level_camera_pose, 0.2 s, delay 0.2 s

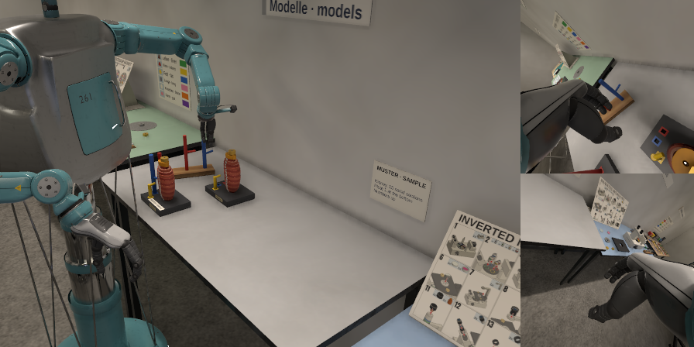R -301 574 777, 1 100 0, 97 -1 -25, 65, tips 15 7 125, 21 87 126, 4 87 125. L -188 561 1546, 1 100 0, 33 0 -95, 39, tips 15 -20 124, 21 -74 125, 4 -74 125. Base. Camera 750, 0 41 91, 100 0 0
R425644444501600500597499475065t500500500i500500500m500500500 L453640636501600500533500405039t500500500i500500500m500500500 B500500500

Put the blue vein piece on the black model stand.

R425644444501600500597499476065t500501500i500499500 L451638642500600500558500419039i500501500m500501500
